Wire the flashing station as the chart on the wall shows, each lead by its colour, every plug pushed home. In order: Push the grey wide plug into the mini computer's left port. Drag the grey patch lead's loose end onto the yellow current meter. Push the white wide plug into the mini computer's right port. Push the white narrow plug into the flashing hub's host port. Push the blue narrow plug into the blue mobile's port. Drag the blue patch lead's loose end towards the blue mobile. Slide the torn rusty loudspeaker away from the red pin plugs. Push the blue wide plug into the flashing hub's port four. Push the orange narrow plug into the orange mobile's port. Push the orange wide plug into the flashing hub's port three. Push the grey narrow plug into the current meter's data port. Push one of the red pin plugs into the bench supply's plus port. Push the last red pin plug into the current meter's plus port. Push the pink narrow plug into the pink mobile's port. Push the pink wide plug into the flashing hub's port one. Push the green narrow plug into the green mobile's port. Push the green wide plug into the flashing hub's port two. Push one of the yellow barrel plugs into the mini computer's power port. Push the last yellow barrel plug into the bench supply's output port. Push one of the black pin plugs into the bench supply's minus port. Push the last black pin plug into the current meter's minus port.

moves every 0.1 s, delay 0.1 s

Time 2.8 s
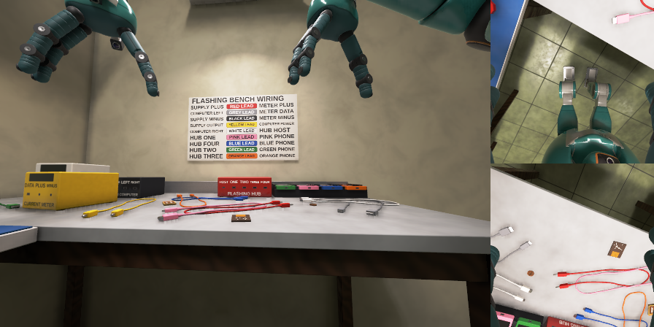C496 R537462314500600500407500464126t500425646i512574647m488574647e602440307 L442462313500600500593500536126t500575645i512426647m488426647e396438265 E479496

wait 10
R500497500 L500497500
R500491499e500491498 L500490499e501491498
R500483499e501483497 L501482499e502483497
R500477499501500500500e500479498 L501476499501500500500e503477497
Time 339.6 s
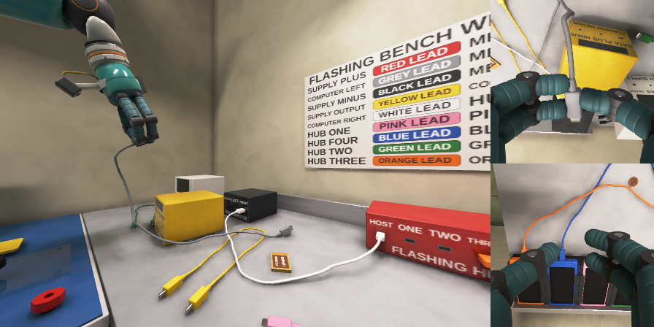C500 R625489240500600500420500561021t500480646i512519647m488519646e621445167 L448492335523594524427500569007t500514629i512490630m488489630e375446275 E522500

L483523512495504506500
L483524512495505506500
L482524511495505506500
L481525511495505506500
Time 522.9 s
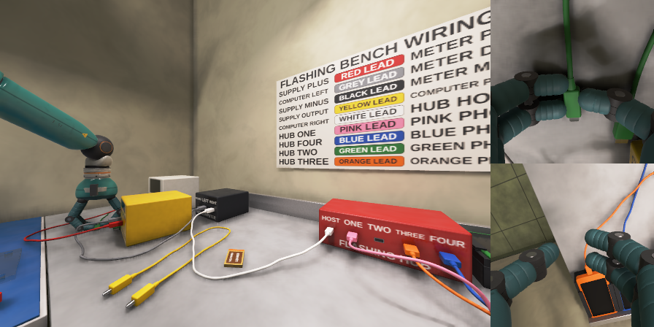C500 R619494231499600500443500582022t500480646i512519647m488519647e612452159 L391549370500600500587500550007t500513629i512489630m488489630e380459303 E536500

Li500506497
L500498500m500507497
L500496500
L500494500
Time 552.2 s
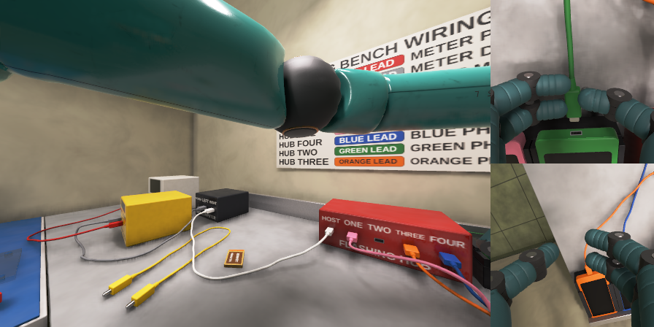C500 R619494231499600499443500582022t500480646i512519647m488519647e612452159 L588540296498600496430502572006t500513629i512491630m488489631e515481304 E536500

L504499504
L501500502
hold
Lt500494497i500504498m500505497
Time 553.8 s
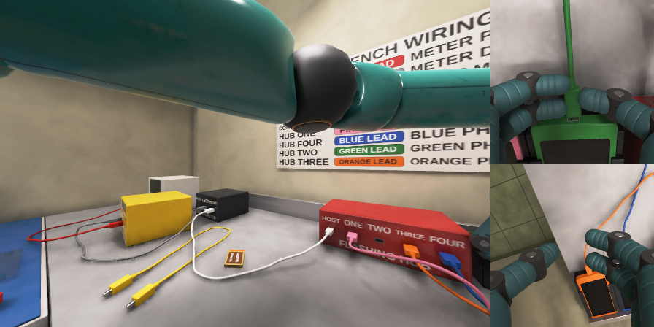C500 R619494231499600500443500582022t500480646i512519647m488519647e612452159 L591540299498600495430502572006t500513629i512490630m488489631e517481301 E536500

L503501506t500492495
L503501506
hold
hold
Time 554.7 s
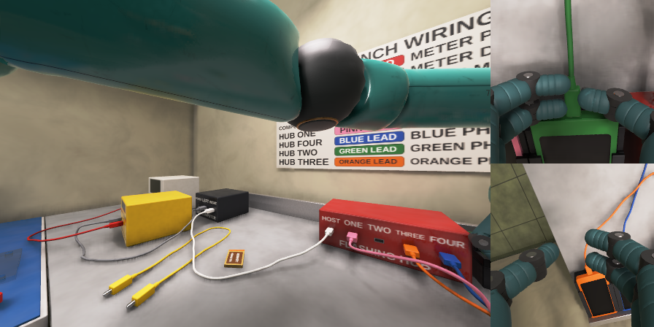C500 R619494231499600500443500582022t500480646i512519647m488519647e612452159 L591540300498600495430502572006t500513629i512490630m488489631e518480299 E536500

hold
L503500505
hold
hold
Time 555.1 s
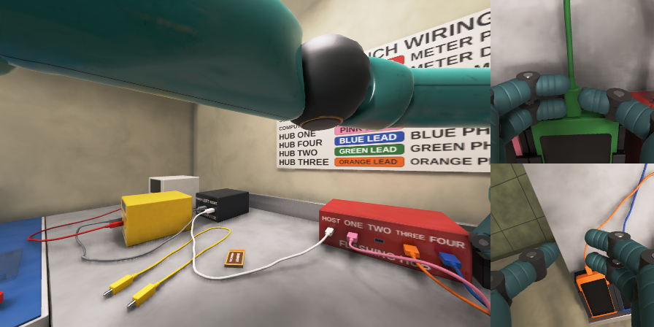C500 R619494231500600500443500582022t500480646i512519647m488519647e612452159 L592540300497600495430502572006t500513629i512490630m488489631e519480298 E536500

hold
L503500506
hold
hold
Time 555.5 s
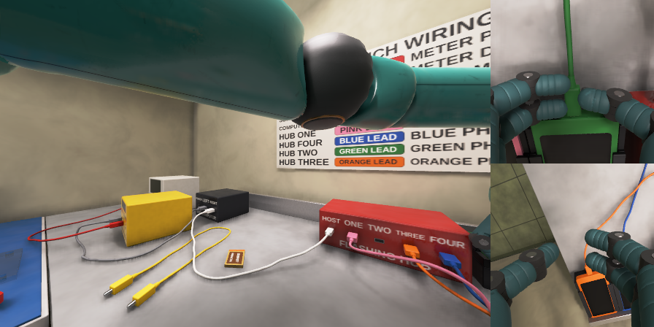C500 R619494231500600500443500582022t500480646i512519647m488519647e612452159 L592540300497600495430502572006t500513629i512490630m488489631e519480298 E536500

hold
L501500504
L499500502
L498500500
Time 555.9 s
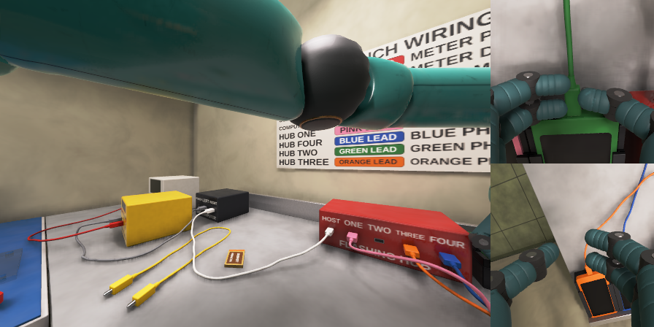C500 R619494231499600500443500582022t500480646i512519647m488519647e612452159 L592540300498600496430502572006t500513629i512490630m488489631e518480299 E536500

L497500498
hold
L499500498499500500500
hold
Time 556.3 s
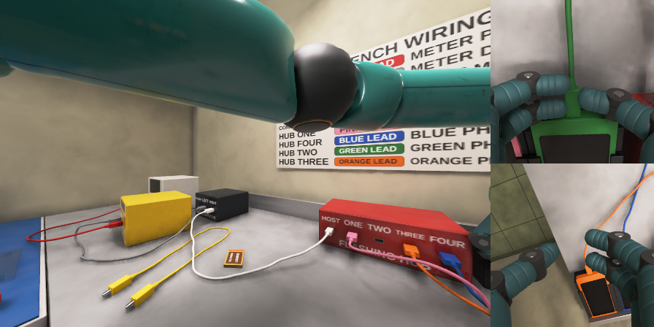C500 R619494231499600500443500582022t500480646i512519647m488519647e612452159 L591540300498600496430502572006t500513629i512490630m488489631e517480301 E536500

hold
L500500501t500494497i500505498m500506497
Lt500498499i500502499m500502499
L501500501t500501500i500499500m500499500
L502500502t500502500i500498500m500498500
Lt500504500i500496500m500497500
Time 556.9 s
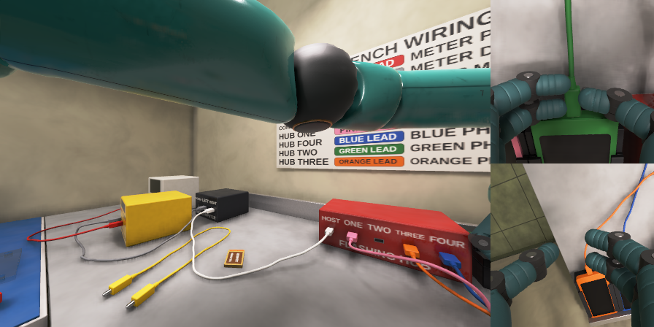C500 R619494231499600500443500582022t500480646i512519647m488519647e612452159 L591540300498600495430502572007t500514630i512490630m488488631e517480301 E536500

Lt500504500i500495500m500496500
Lt500506500i500491500m500493500
Lt500503499i500493500m500495499
Li500496500
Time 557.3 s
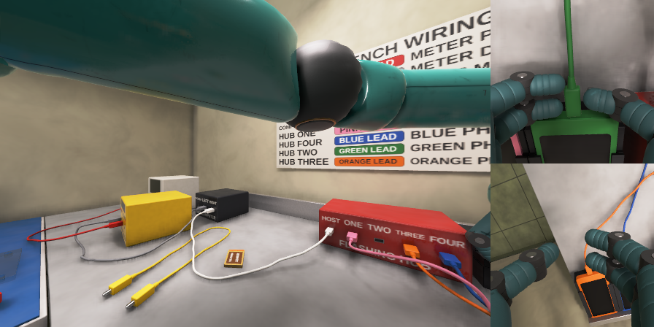C500 R619494231499600499443500582022t500480646i512519647m488519647e612452159 L591540300498600495430502572017t500518630i512485630m488484631e517480300 E536500

L500499500t500501500
R499500501500499500500 L499496500
R498500502500497500500 L499491499t500500501
R497500502500496500500 L499485498
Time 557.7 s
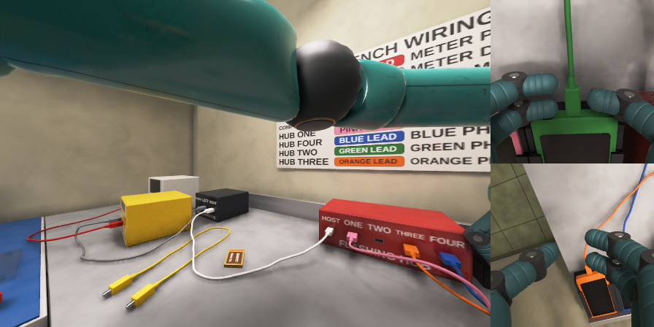C500 R619494231499600499442500582022t500480646i512519647m488519647e612452159 L591539300498600495430502572022t500521629i512481630m488481630e517480300 E536500

R497500502500495500500 L499480497
R497500502500494500500 L496477497500501500500
R497500503500494500500 L491475497500504500500
R497500503500494500500 L480472498501508500500
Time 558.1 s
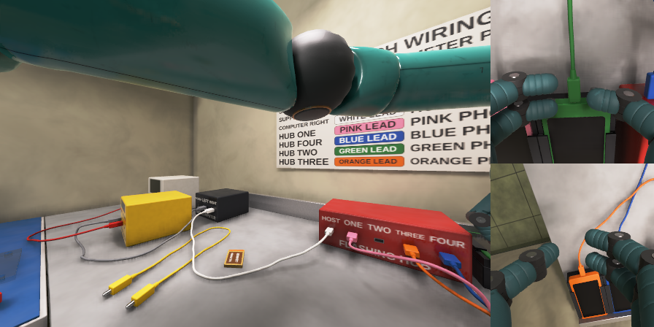C500 R618494233500600500435500576022t500480646i512519647m488519647e612452160 L590530299498600495431502573022t500520630i512481630m488481630e515475304 E536500

R496500503500493500500 L471469497501512499500
R496500503500493500500 L467466498501515499500
R496499503500494500500 L466465499501516500500
R496499503500494500500 L465465500502517500500e474479523
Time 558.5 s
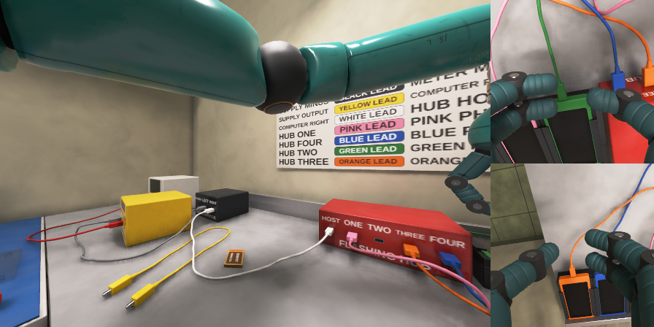C500 R616494234500600500429500570022t500480646i512519647m488519647e613452161 L579518298499600497444502583022t500520630i512481630m488481630e507470314 E536500

R496500503500494500500 L463469502501517500500e470477522
R496500503500494500500 L460477506500517500500e466477522
R496500503500494500500 L459485509500518500500e463481522
R496501503500494500500 L458493512500518501500e463492521
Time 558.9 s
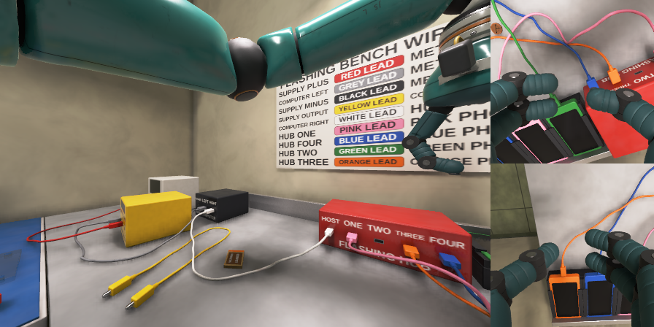C500 R614494235500600500423500563022t500480646i512519647m488519647e613452162 L563504299500600500467500594022t500520630i512481630m488481630e493460325 E536500

R497499503500494500500 L458493513500518501500
R497499503500494500500 L458494515499519501500
R496501502500494500500 L458498516499519501500
R496499502500494500500 L458496516500518501500e456494513
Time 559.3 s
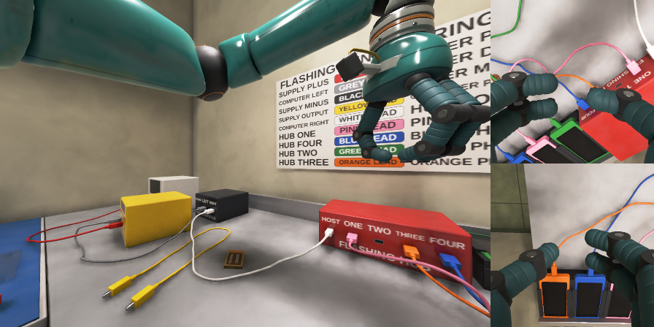C500 R613495236500600499417500556022t500480646i512519647m488519647e614452164 L544502305500600500494500600022t500520630i512481630m488481630e477459333 E536500

R494499503500493500500 L458496515500518501500e455489509
R490501506500491500500 L458496515500518501500
R485501511500490500500 L459496515500518500500
R481503515500488500500 L459496516499518500500
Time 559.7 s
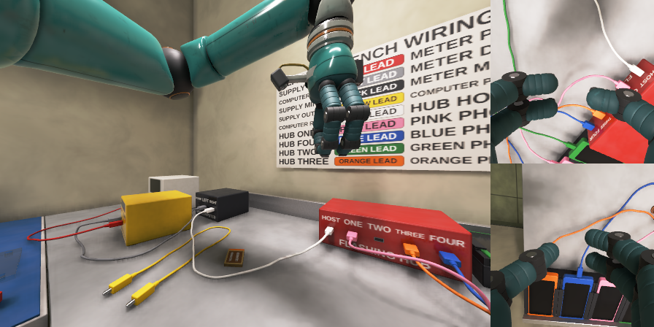C500 R610494238500600500411500546022t500480646i512519647m488519647e615452165 L526499312500600501522499598022t500520630i512481630m488481630e457456338 E536500

R478503517500486500500 L458495516499518501500
R477502517500486500500 L458495516500518501500
R477501517500486500500 L458494516500519500500
R478501517500486500500 L459495515500519500500
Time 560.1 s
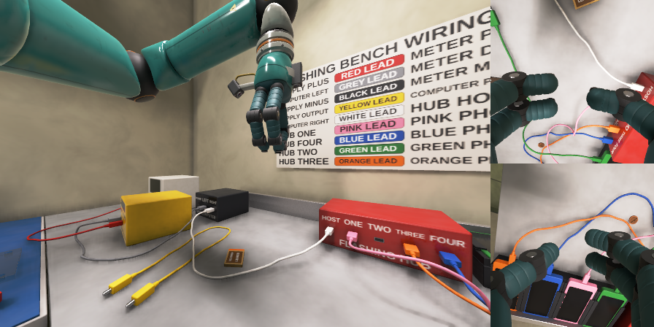C500 R600495246500600499403500525022t500480646i512519647m488519647e618453177 L505497320500600500551500586022t500520630i512481630m488481630e432457337 E536500

R480501517500486500500e503498523 L461496513500518501500
R479502518500486500500e502497524 L463498512500518501500
R478503518500486501500 L466500511500518501500
R477503517500486501500 L466501509500519500500
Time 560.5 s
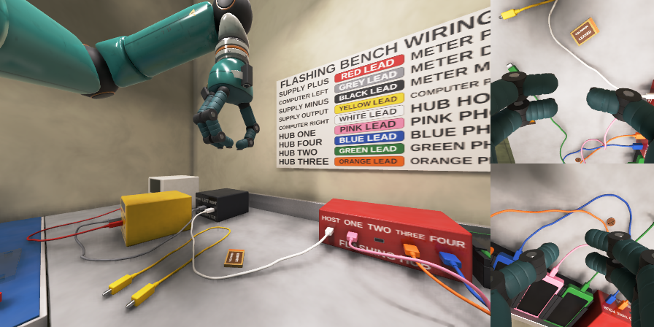C500 R590496254500600499400501504022t500480646i512519647m488519647e619452188 L488496325500600500573500569022t500520630i512481630m488481630e414457332 E536500

R477502517501486500500 L467500507500518500500
R478502517501486500500 L467501507500518500500
R479502517500486500500 L467502508500519500500
R478503518500486500500 L467501510500519500500
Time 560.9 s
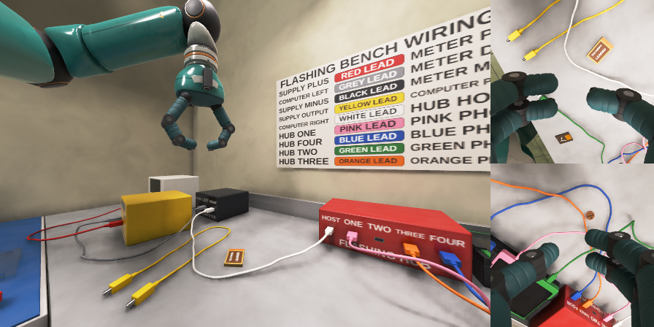C500 R582497260500600500401500485022t500480646i512519647m488519647e619453197 L475496328501600500587500549022t500520630i512481630m488481630e403455324 E536500

R478503517500487500500 L466500510500518500500
R483501512500490500500 L465500508500518501500
R490500506500493500500 L465500507500519500500
R496501502 L465501507500519500500
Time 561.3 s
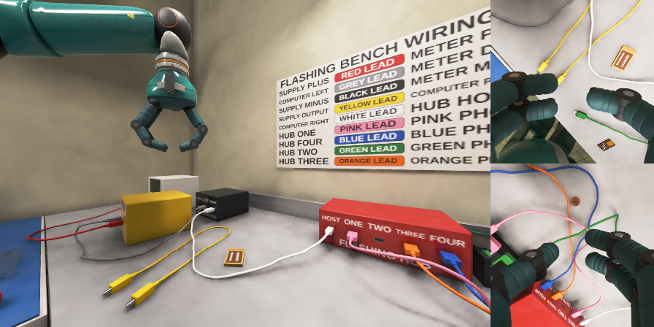C500 R573497267501600499406500466022t500480646i512519647m488519647e617453209 L460496333500600500597500523022t500520630i512481630m488481630e390450311 E536500

L465502508500518500500
R500500500 L466503508500518500500e485495472
L467503507501518500500e487498475
L469503507501518500500
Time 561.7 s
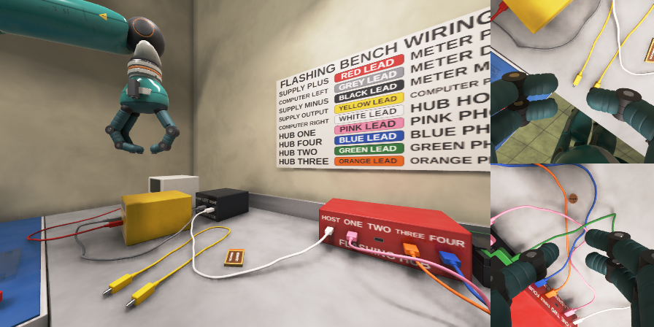C500 R572498268501600499407500464022t500480646i512519647m488519647e617454211 L443497337501600499600499492022t500520630i512481630m488481630e380446294 E536500

L471502507500518501500
L478501505500514501500
L485500503500509500500
L492500502
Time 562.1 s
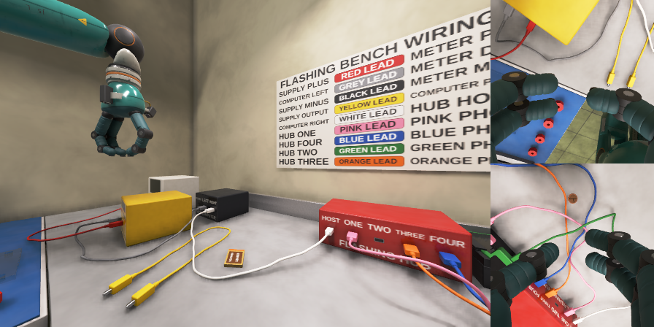C500 R572498268500600500407500464022t500480646i512519647m488519647e617454210 L432498339500600500596500471022t500520630i512481630m488481630e378445289 E536500

hold
hold
R498501501i500501500
R491502502500497500500t500499500m500501500
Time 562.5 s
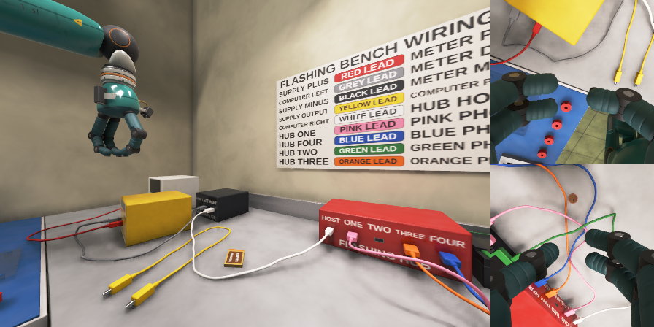C500 R572498268500600499407500464022t500480646i512519647m488519647e617454210 L430498339501600500595499468022t500520630i512481630m488481630e377445287 E536500

R481504503500493500500
R468509506500488500500e492499524
R458513509500485500500 L500500500
R454514512500483500500
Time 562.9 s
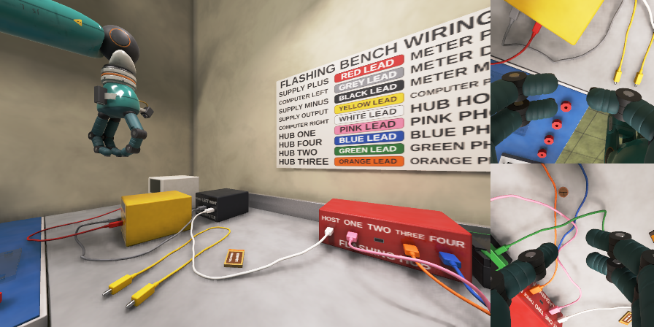C500 R563500269501600500411500454024t500479646i512520647m488520647e615454217 L430498339500600500595500468022t500520630i512481630m488481630e377445287 E536500

R453513512500482501500
R452512510500482501500
R452513509500483500500e473503540
R452514509500483500500e470503538
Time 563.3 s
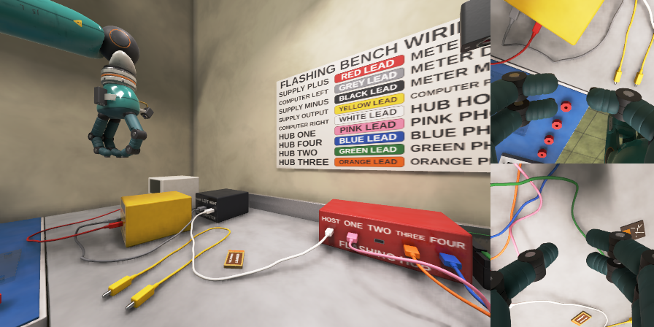C500 R543506274500600499426500433024t500479646i512520647m488520647e606457236 L430499339500600500595500468022t500520630i512481630m488481630e377445287 E536500

R453514510501483501500e467505536
R452514511501482501500
R452515511500483500500
R452513511500483500500
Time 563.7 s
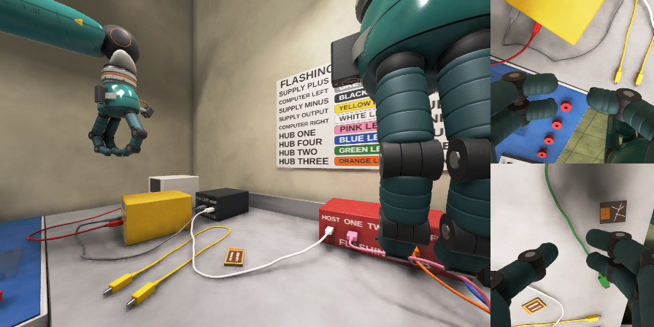C500 R522512279501600499447500415024t500479646i512520647m488520647e591458253 L430498339500600499595500468022t500520630i512481630m488481630e377445288 E536500

R453515511500482501500
R456513510501483501500
R460513509501485501500e463505516
R469516507500488500500
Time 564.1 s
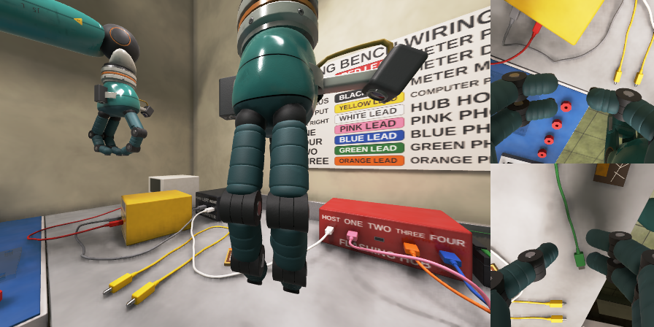C500 R501518284501600499471500404024t500479646i512520647m488520647e573462264 L430498339500600500595500468022t500520630i512481630m488481630e377445287 E536500

R478519504500491500500
R485522502501494501500
R488521502501495501500
R489521501500495501500
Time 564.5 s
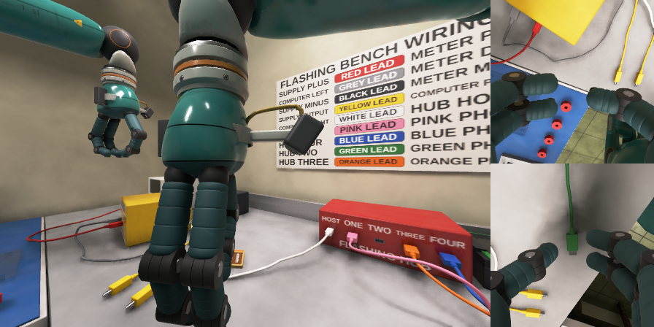C500 R490528286501600500486500401024t500479646i512520647m488520647e562468269 L430499339500600500595499468022t500520630i512481630m488481630e377445287 E536500

R490520500500495500500
R491516500500496500500
R494510501500497500500
R497505501
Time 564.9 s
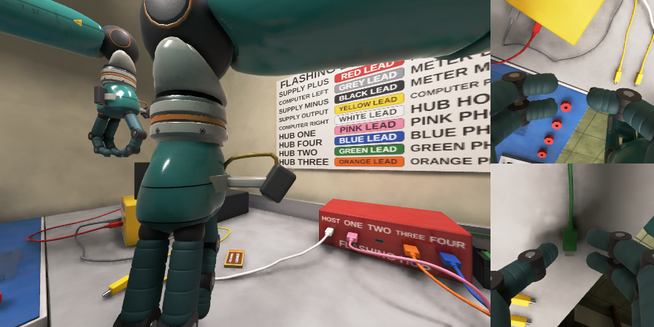C500 R486535286501600499492499400024t500479646i512520647m488520647e558472270 L430498339500600500595499468022t500520630i512481630m488481630e377445287 E536500

hold
hold
hold
R501505500
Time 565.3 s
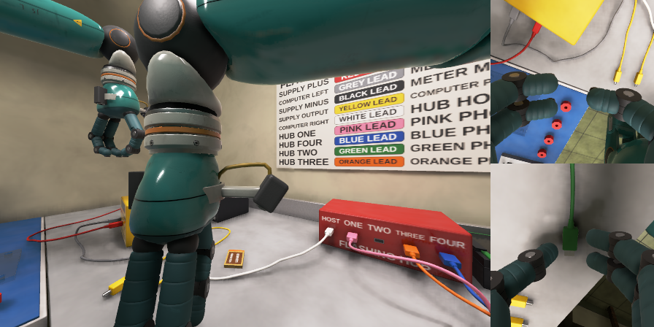C500 R485536286501600499493500400024t500479646i512520647m488520647e557472270 L430498339500600500595499468022t500520630i512481630m488481630e377445287 E536500

R501510500
R500513501501500501500
R500513501
R500510500
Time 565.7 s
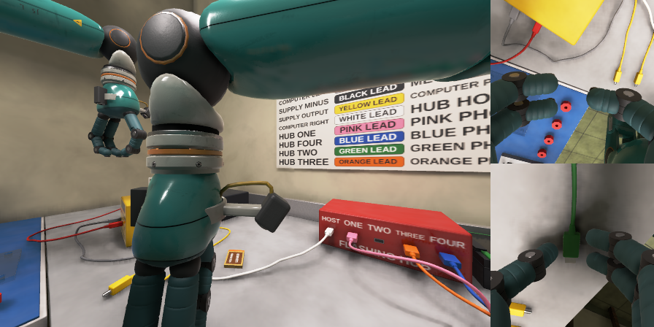C500 R485541287500600500493500400024t500479646i512520647m488520647e558476270 L430498339500600500595499468022t500520630i512481630m488481630e377445287 E536500

R500508500
R500506500
R500504500
R500503500
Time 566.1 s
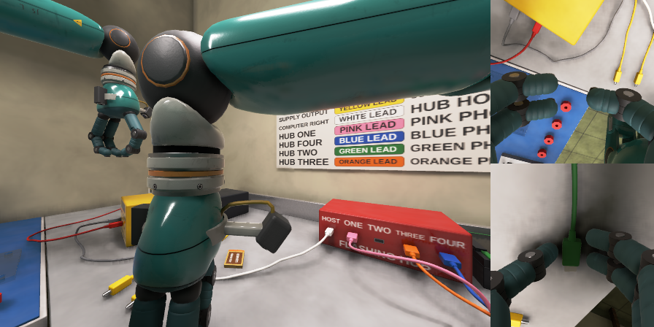C500 R485544287500600500493500400024t500479646i512520647m488520647e558477270 L430498339500600500595499468022t500520630i512481630m488481630e377445287 E536500

R500503500
R500502500
hold
Ri500501500
Rm500501500
Rt500504500i500496500m500496500
Rt500505500i500495500m500495500
Rt500505500
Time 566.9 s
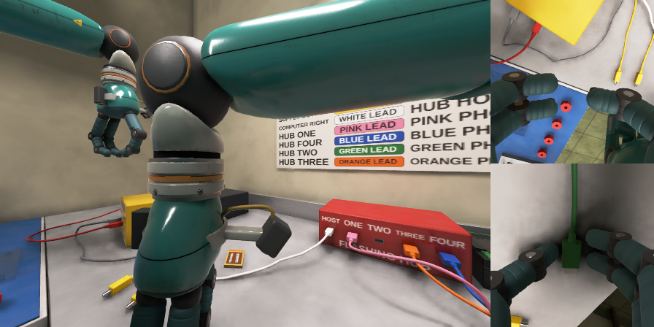C500 R485545287500600500493500400022t500480646i512519647m488519647e558478270 L430498339500600500595499468022t500520630i512481630m488481630e377445287 E536500

Rt500505500i500495500m500495500
Rt500505500i500495500m500495500
Rt500505500i500495500m500495500
Rt500503499i500498499m500498499
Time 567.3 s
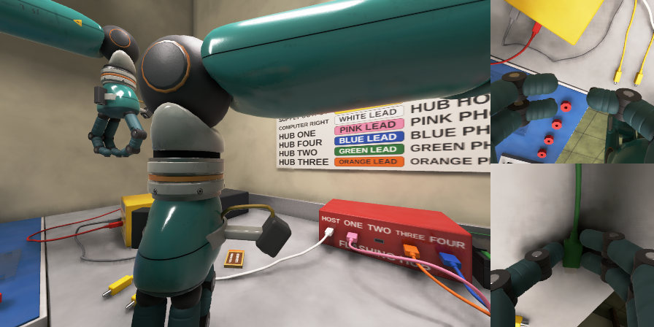C500 R485545287500600501493501400013t500484646i512514647m488514647e558478270 L430498339500600500595499468022t500520630i512481630m488481630e377445287 E536500

Rt500508497i500495498m500495498
Rt500512494i500492496m500491496
Rt500513494i500491496m500490496
Rt500513494i500491496m500489496
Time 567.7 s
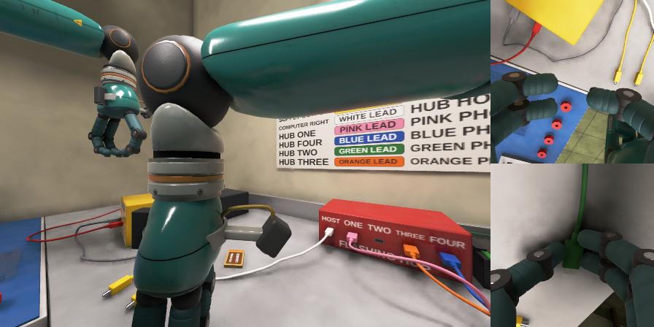C500 R485545287500600501493501400010t500486645i512513646m488514647e558477270 L430498339500600500595499468022t500520630i512481630m488481630e377445287 E536500

Ri500491497
R500499500
R499496500
R499493500
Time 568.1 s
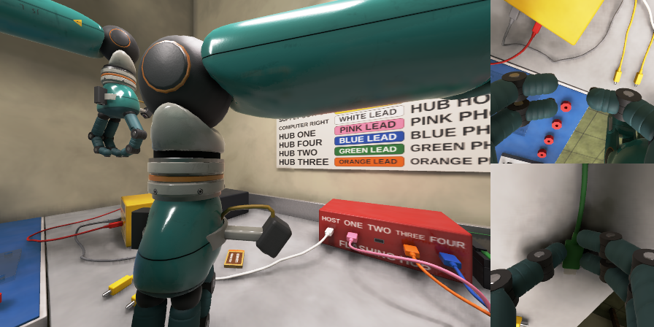C500 R485544287500600500493500400009t500487645i512512646m488514647e558478270 L430498339500600500595499468022t500520630i512481630m488481630e377445287 E536500

R499491500
R500491501
R500491500
R500493500
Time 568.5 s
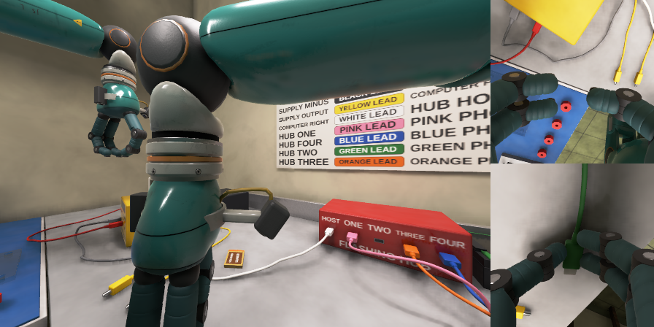C500 R485541287500600500493500400009t500487645i512512646m488514647e558476270 L430498339500600500595499468022t500520630i512481630m488481630e377445287 E536500

hold
hold
R500499500500501500500
R503496501500504500500e502494500
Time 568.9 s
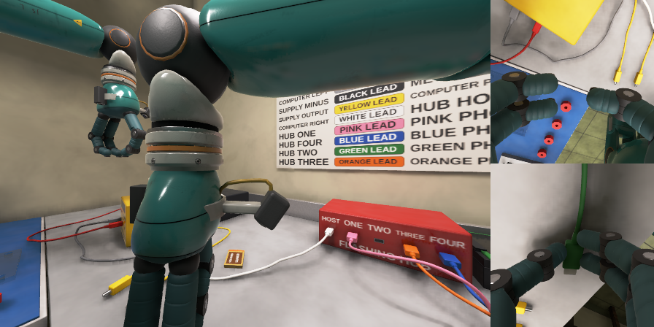C500 R485539287500600500493500400009t500487645i512512646m488514647e558475270 L430498339500600500595499468022t500520630i512481630m488481630e377445287 E536500

R507492503500508500500
R511488504500513500500
R513484504500517500500
R514483504499518500500
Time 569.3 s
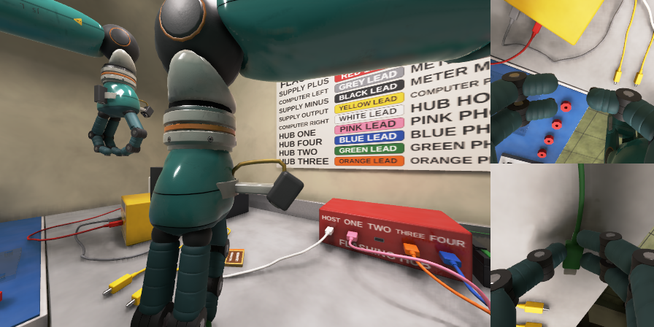C500 R488535288500600501478501402009t500487645i512512646m488514647e560471270 L430498339501600500595499468022t500520630i512481630m488481630e377445287 E536500

R515482505499518499500
R515482506500519499500
R514483506500518500500
R516485506500518500500
